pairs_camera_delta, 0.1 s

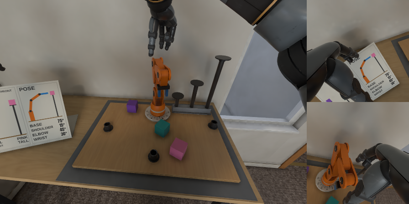R 17 -191 445, -9 77 63, 48 -52 71, 85, tips 17 -4 124, 28 98 125, 6 99 125, -13 40 67. L -529 -84 386, 15 78 60, 21 57 -79, 96, tips 17 13 122, 29 -106 123, 6 -107 125, -13 -40 67. Base. Head 1 36. Camera 528, 0 -81 -59

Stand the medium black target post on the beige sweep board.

R: position x=+18 y=-10 z=-2 rotation rx=+1.7 ry=+5.5 rz=+6.8 grip=-8 thumb thumb_x=+0 thumb_y=+4 thumb_z=+0 index index_x=+0 index_y=-3 index_z=+0 middle middle_x=+0 middle_y=-5 middle_z=+0 ring ring_x=+0 ring_y=+0 ring_z=+0 | L: position x=-8 y=-5 z=+11 rotation rx=+0.5 ry=-1.1 rz=-2.2 thumb thumb_x=+0 thumb_y=+0 thumb_z=+0 ring ring_x=+0 ring_y=+0 ring_z=+0 | base forward=+0 left=+0 turn_left=+0.0 | head pan=+0.1 tilt=+0.0
